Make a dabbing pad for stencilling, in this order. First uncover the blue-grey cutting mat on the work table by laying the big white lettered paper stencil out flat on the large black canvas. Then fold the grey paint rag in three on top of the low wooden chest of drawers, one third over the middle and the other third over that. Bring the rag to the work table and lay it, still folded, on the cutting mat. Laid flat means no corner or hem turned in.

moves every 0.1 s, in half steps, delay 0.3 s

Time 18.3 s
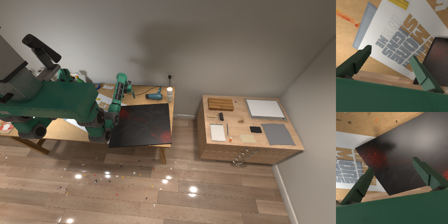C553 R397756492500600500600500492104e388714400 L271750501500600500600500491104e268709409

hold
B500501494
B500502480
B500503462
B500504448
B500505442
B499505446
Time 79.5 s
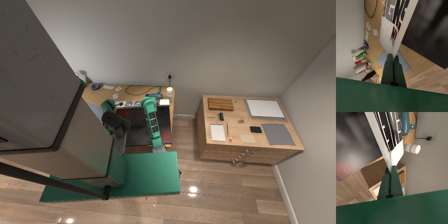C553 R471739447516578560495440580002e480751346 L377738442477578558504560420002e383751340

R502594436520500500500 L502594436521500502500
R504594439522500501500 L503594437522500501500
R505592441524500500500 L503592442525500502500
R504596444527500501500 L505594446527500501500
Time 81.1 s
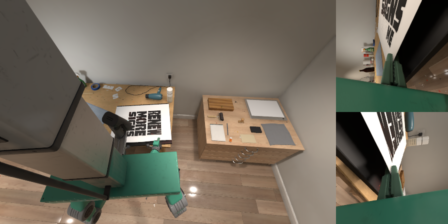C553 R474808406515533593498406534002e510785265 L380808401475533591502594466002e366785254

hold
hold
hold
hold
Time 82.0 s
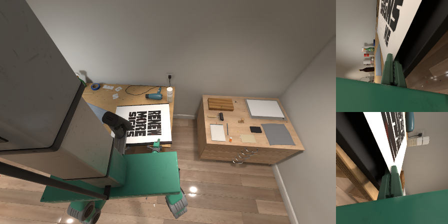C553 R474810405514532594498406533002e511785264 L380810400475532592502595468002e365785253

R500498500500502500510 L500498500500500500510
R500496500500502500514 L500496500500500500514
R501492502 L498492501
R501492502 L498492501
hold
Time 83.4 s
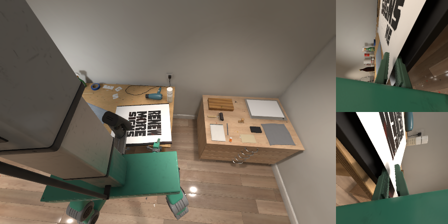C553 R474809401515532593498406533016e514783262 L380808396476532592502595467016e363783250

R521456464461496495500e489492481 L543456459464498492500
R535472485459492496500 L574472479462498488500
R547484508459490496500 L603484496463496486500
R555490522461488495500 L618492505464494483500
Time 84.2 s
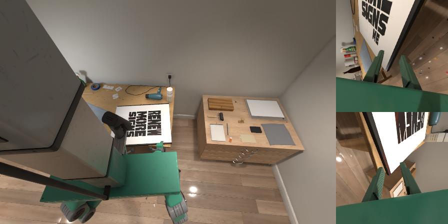C553 R484799387512567573492427568040e509779255 L399799379478566572512575435040e357783262

R560494522461484495500 L630492506463494481500
R560492522461486495500 L630490506463494481500
R559492520460486494500 L630490506463494479500
R559492520460486494500 L630488506464494479500
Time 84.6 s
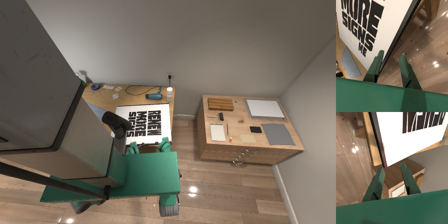C553 R495798392507583555482447583040e496783271 L424798380484584552523555420040e375787286

R559492520461486495500 L628488507465494480500
R559490520461486495500 L629488505465494480500
R559488520463486496500 L629486505465494480500
R556490519465486496500 L619486507468494481500
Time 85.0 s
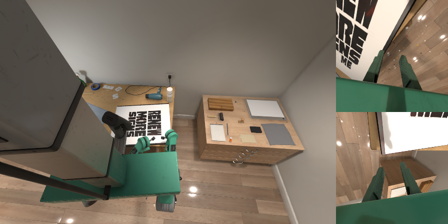C553 R507796396506595531471471591040e494781294 L449797382493595530532530410040e393780304

R537494510477490497500e512446543 L579488505479496487500e540474541
L534494503
hold
hold
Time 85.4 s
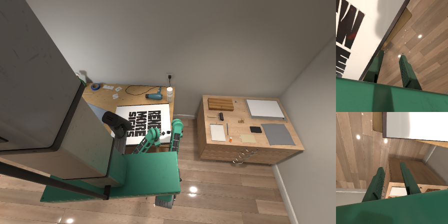C553 R519794400506600507462496593040e498770311 L474794382504600507539505408040e409771318

hold
hold
hold
R500502500 L503500501
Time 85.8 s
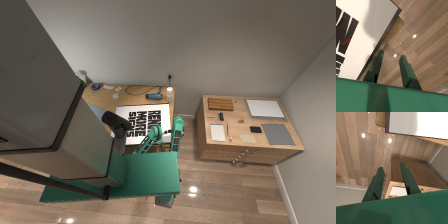C553 R521794400507600503460500592040e498766313 L478794382506600503539500408040e411769321

hold
hold
hold
hold
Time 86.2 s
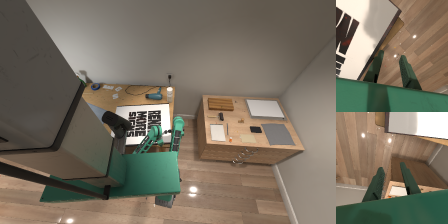C553 R521794401507600503460500592040e498766313 L478794383507600503539500408040e412769321

hold
B501498499
B502494499
B504489498
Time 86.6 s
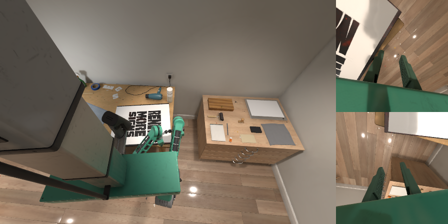C553 R521794401507600503460500592040e498766313 L478794383507600503539500408040e412769321

B506485496
B507481495
B508477494
B510473493
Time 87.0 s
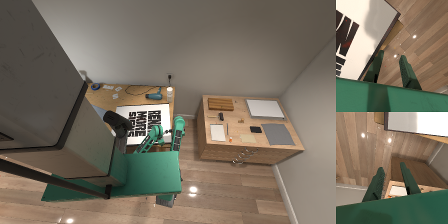C553 R523794401507600503461500592040e501766314 L481794384507600503539500408040e414769322

B512468492
R503498503 B513464492
B515460491
B516457489
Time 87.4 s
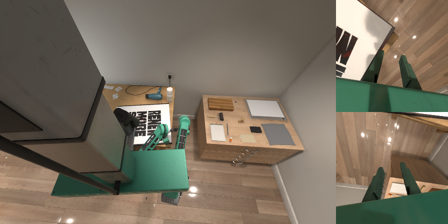C553 R535794404507600503462500593040e510766317 L491794387507600503537500407040e424769326

B517454488
B518451488
L500500500 B519448487
B520444486
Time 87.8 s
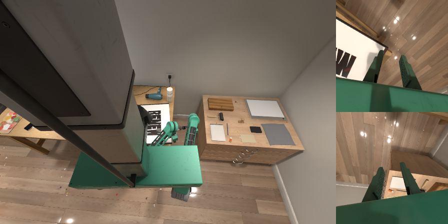C553 R554794408507600503465500594040e527766322 L511794392507600503535500406040e441769334

B522441486
B522439485
B523436484
B524435484
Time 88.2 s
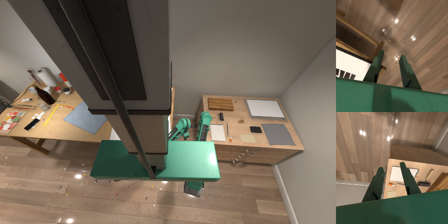C553 R580794413507600502469500595040e550766327 L536794398507600503531500405040e465769343

B525433484
B525431483
B525429483
B526428482
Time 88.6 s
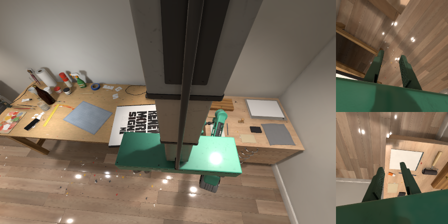C553 R612794417507600502473500596040e578766333 L567794405507600502527500404040e493769352

B526429482
B526428482
B526427483
B526427482
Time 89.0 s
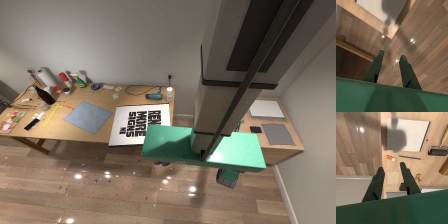C553 R648794420508600502478500598040e609766338 L603794410507600502522500402040e526769361

B526427482
B526427482
B526428483
B525430483
